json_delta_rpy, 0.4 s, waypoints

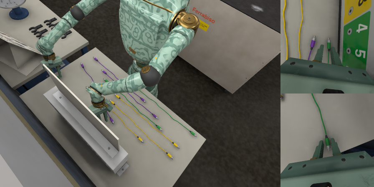R 565 -263 21, 20 39 -90, 98 -15 15, 25. L 561 185 48, 22 39 -90, 97 -18 15, 24. Base. Camera 721 507 982, -41 -28 -87, -68 73 9

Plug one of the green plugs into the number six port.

{"right": {"position": {"x": 1.0, "y": -0.7, "z": 55.3}, "rotation": {"roll": -0.1, "pitch": -0.2, "yaw": -0.2}}, "left": {"position": {"x": -0.1, "y": 0.0, "z": 0.3}}, "base": {"forward": 0.1, "left": -0.1, "turn_left": 0.0}}
